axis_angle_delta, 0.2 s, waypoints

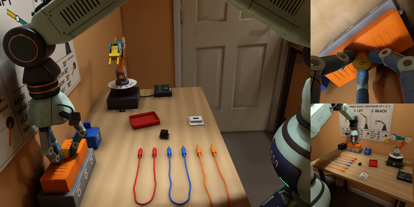R 609 55 102, -1 0 -100, 93 38 -1, 21, tips 0 -19 146, 16 9 146, -15 9 146. Base. Camera 371 509 433, 3 -90 -43, -100 0 -6

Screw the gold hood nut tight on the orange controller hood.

position: 0.0 0.0 0.1; rotation: 0.00 0.00 -1.00 23.1; gripper: 0.6; thumb: 0.0 1.2 -0.6; index: -1.3 -0.8 -0.7; middle: 1.4 -0.9 -0.8
base: 0.0 0.0 0.0
